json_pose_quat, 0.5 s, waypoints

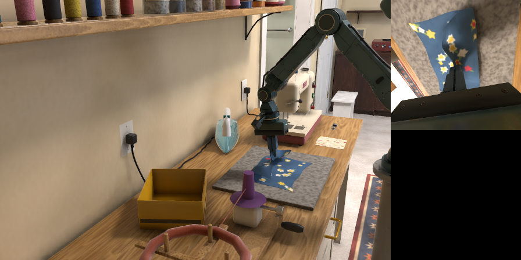R 417 -84 85, -15 0 -99, 99 -4 -15, 2. Camera 65 1157 608, 45 -83 -32, -88 -47 -3
{"arm": {"position": [0.417, -0.084, 0.085], "rotation": [0.052, -0.720, -0.690, 0.052], "gripper": 0.002}}

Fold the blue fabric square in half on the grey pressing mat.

{"arm": {"position": [0.370, -0.082, 0.067], "rotation": [-0.036, -0.721, -0.691, -0.032], "gripper": 0.000}}
